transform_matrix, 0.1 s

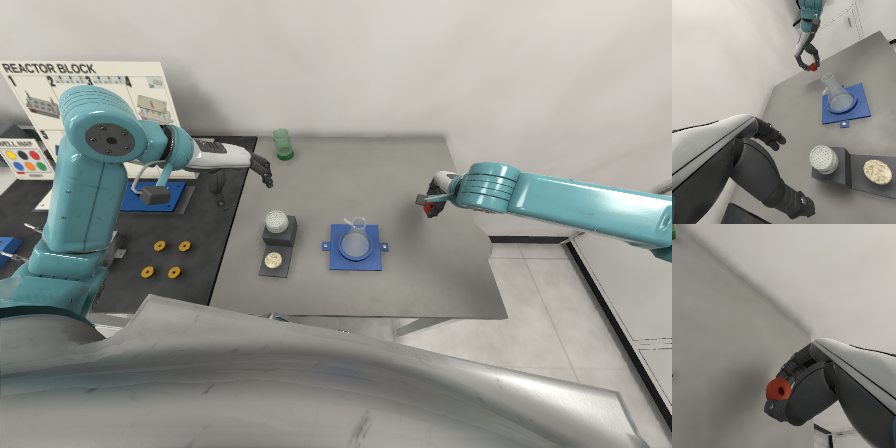R 489 -164 75, 0 0 -100, 100 -3 0, 29, tips 16 23 124, 20 67 125, 4 68 125. L 373 248 174, 0 0 -100, -76 65 0, 84, tips 15 2 124, 21 -97 125, 4 -96 125. Base. Head 11 59. Camera 120 12 538, 50 9 -86, 18 -98 0
right matrix: 0.030 1.000 0.004 0.489 1.000 -0.030 0.003 -0.164 0.003 0.004 -1.000 0.075; gripper: 0.029; thumb: 0.016 0.023 0.124; index: 0.020 0.067 0.125; middle: 0.004 0.068 0.125
left matrix: -0.648 -0.762 0.001 0.373 -0.762 0.648 0.003 0.248 -0.003 0.001 -1.000 0.174; gripper: 0.084; thumb: 0.015 0.002 0.124; index: 0.021 -0.097 0.125; middle: 0.004 -0.096 0.125
base: 0.000 0.000 0.000
head: 0.185 1.033

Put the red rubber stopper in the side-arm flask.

right matrix: 0.030 1.000 0.001 0.460 1.000 -0.030 0.000 -0.118 0.001 0.001 -1.000 0.111; gripper: 0.015; thumb: 0.017 0.049 0.116; index: 0.020 0.050 0.120; middle: 0.004 0.058 0.122
left matrix: -0.648 -0.762 0.001 0.373 -0.762 0.648 0.002 0.248 -0.002 0.001 -1.000 0.174; thumb: 0.015 0.003 0.124; index: 0.021 -0.096 0.125
